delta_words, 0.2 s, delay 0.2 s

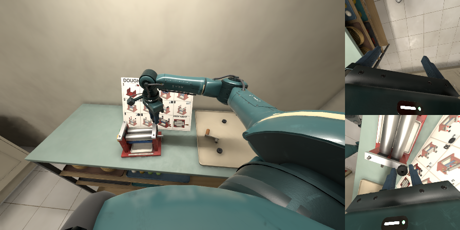R -89 406 402, -1 100 1, -60 -1 80, 34. L -486 309 -89, 0 100 0, -48 0 -88, 110. Base. Head -31 43. Camera 561, 0 69 73, 100 0 0

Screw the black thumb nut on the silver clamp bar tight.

R right 1 up 1 near 1 ccw 52 L right 0 B500500500
